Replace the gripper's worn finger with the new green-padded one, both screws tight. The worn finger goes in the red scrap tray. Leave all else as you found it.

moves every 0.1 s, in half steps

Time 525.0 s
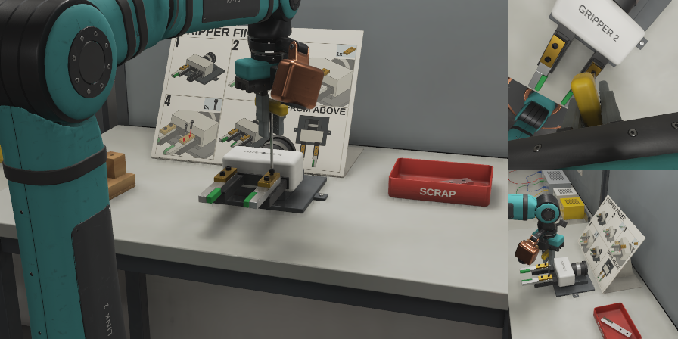C520 R506596566500600500580500559017

R497498497500346500500
R499498497500346500500
R499498497500346500500
R499496497500346500500
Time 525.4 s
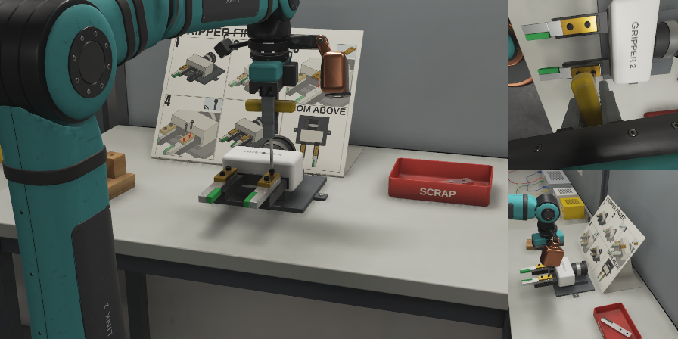C520 R506596566500600499511501599017

R499496497500346500500
R499496496500346500500
R499498496502348501500
R501498496502348501500
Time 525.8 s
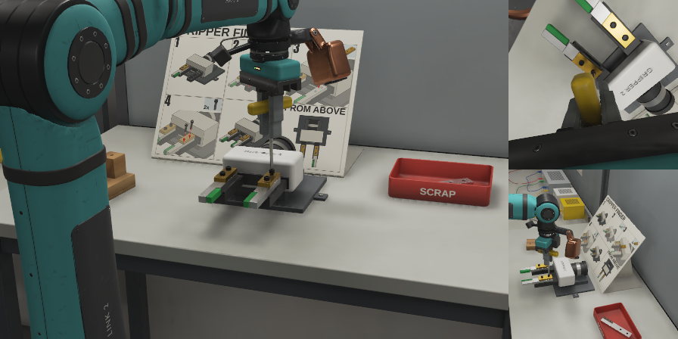C520 R506596565500600499435501576017

R501498498502348501500
R501498498500346500500
R501498498500346500500
R501498498500346500500
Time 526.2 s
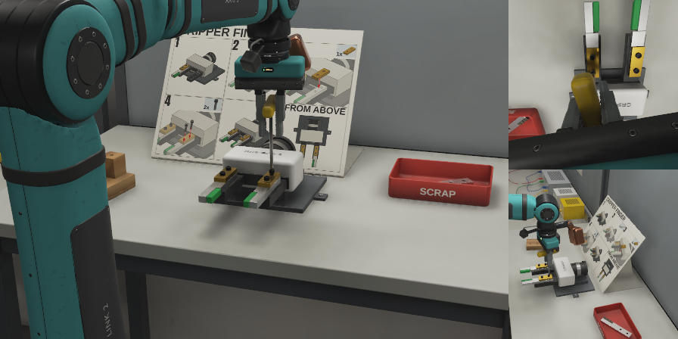C520 R506596565501600500401501514017

R501496498499346502500
R501496498499346502500
R501496498497346501500
R500498500500346500500
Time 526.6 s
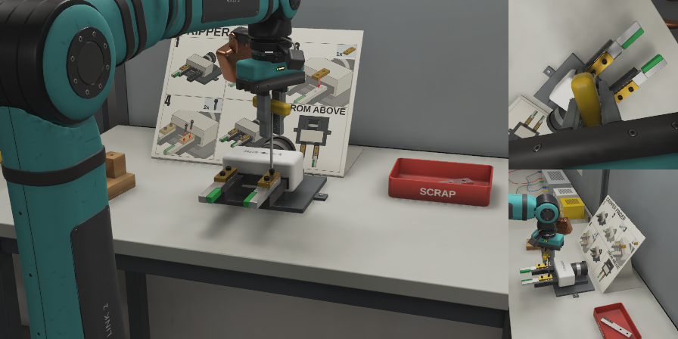C520 R506596565500600500423500437017

R500498500500346500500
R500498500500346500500
R498498499498346499500
R498500499498354499500
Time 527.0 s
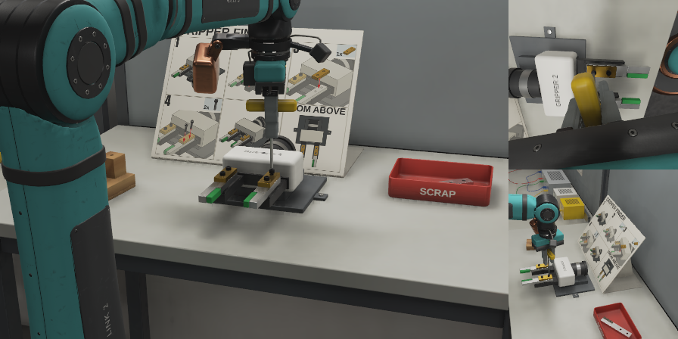C520 R506596566501600500504500400017

R498506499498392499500
R501510498
R501510498
hold
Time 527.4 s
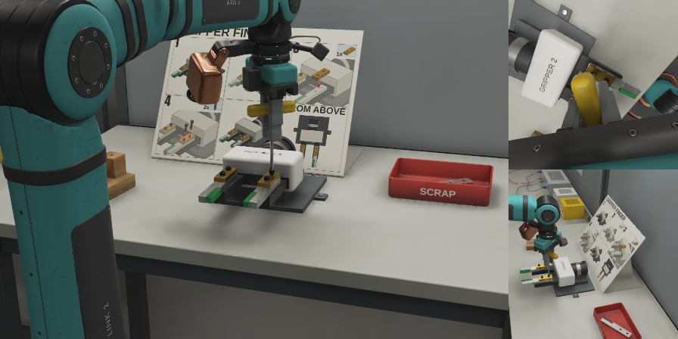C520 R506598566501600500539499408017

hold
hold
hold
R499500497500544500500
R499500497500590500500
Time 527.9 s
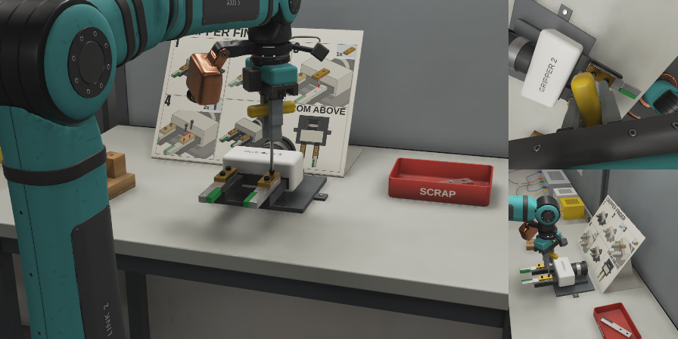C520 R506598566501600500537500407017

R499500497500630500500
R499500497502646501500
R499500497502652501500
R499500497502654501500
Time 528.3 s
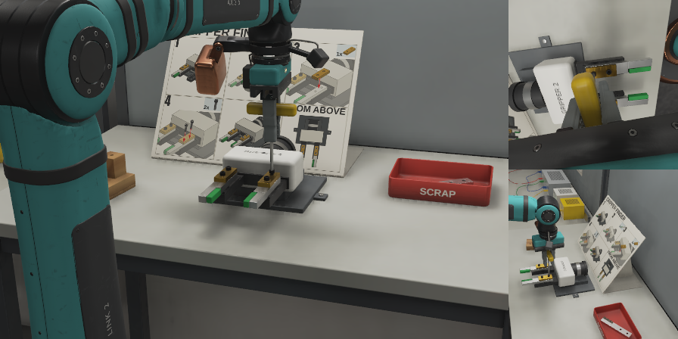C520 R506598566500600499467499405017

R499500497503656499500
R497500497503656499500
R497500497503656499500
R496500499503654499500
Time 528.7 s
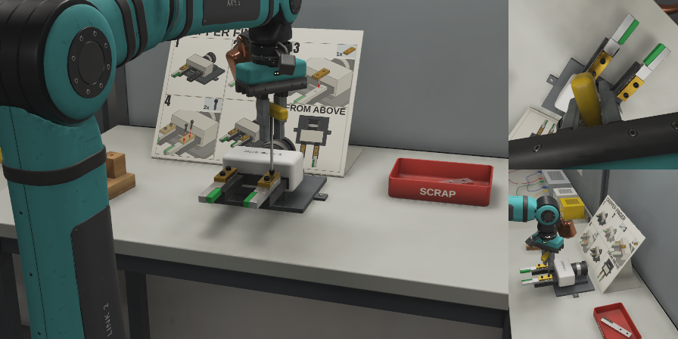C520 R506598565500600500408500460017

R496500499500654500500
R496500499500654500500
R498500499501654498500
R498500499501654498500
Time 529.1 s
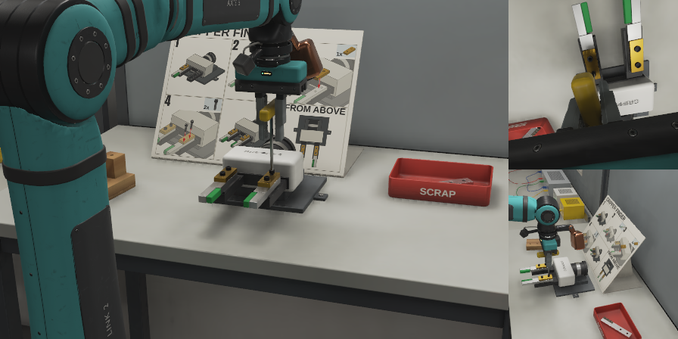C520 R506598565500600500408500540017

R498500499501656498500
R498500499501656498500
R497500501501656498500
R497500501501654498500
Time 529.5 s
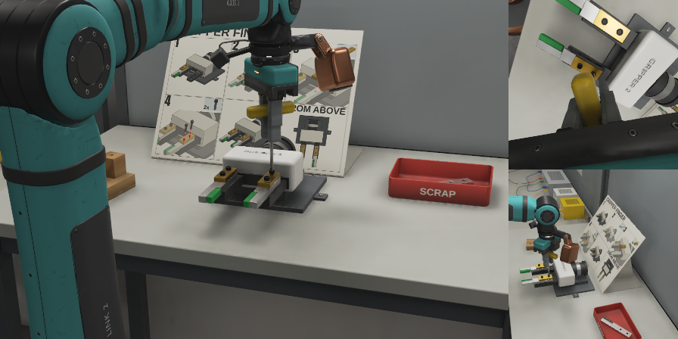C520 R506598565500600500468500595017

R499500502500654500500
R500500500500654500500
R500500500500654500500
R500500500500654500500
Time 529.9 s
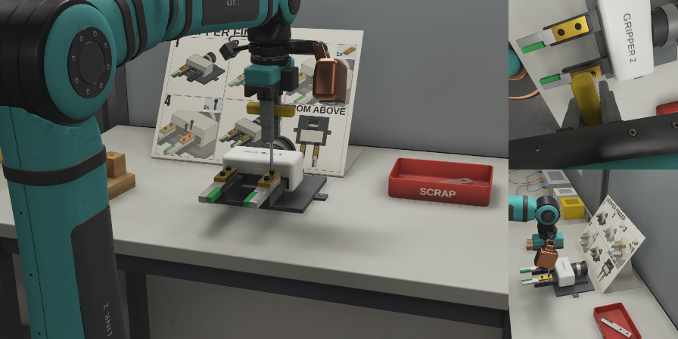C520 R506598566500600500547500588017

R500500500500654500500
R500500500500654500500
R500500500500654500500
R501498498500646500500
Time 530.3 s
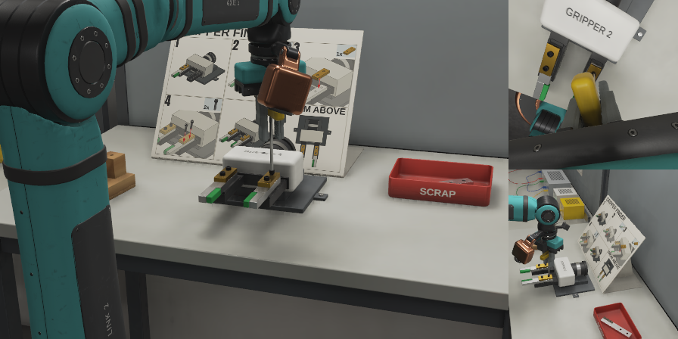C520 R506598566501600500597500525017

R501492498502608501500
R501486498502564501500
hold
hold
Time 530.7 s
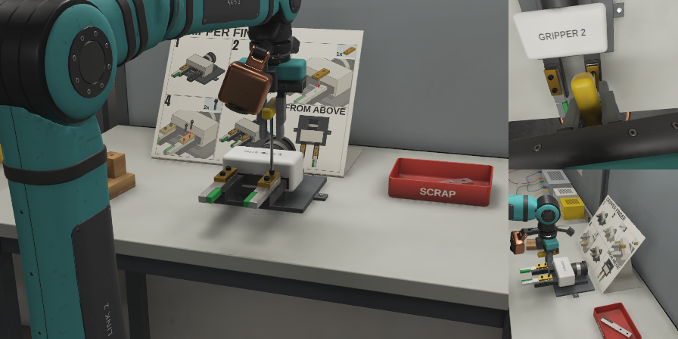C520 R506597566500600500598500479017

hold
R498496499
hold
hold
R499498497500454500500
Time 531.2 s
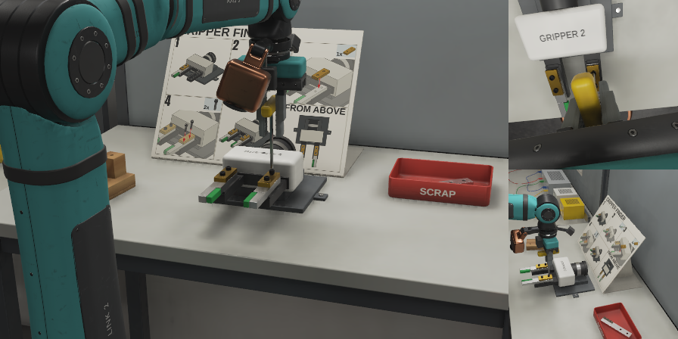C520 R506597566500600500598500478017

R497498497500408500500
R497498497500370500500
R497498497500354500500
R499498497500350500500
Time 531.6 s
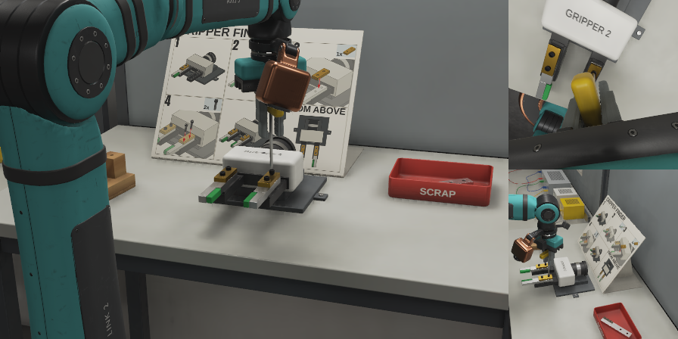C520 R506597566500600500591500542017

R499498497500348500500
R499496497501348498500
R499496497501346498500
R497496497501346498500
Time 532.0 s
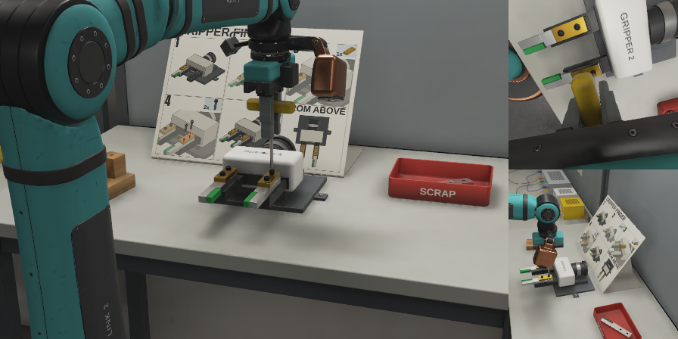C520 R506596566500600500531500595017

R499498497500346500500
R499498497500346500500
R499498496500346500500
R499498496500346500500
